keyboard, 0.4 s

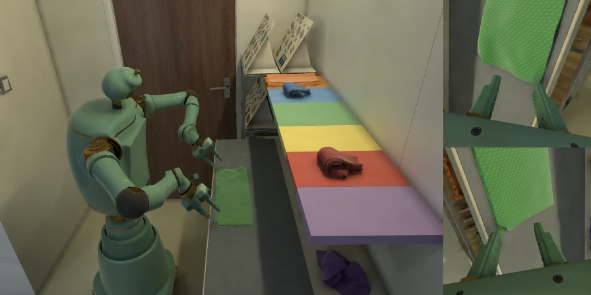R -65 854 1007, 64 77 -1, 77 -64 -1, 45. L -55 855 1394, 64 77 -2, -77 64 2, 45. Base. Camera 1767, -2 49 87, 100 3 0

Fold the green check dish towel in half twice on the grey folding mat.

R> d2 r16 s1 j4 L> d2 r16 s1 i1 j5
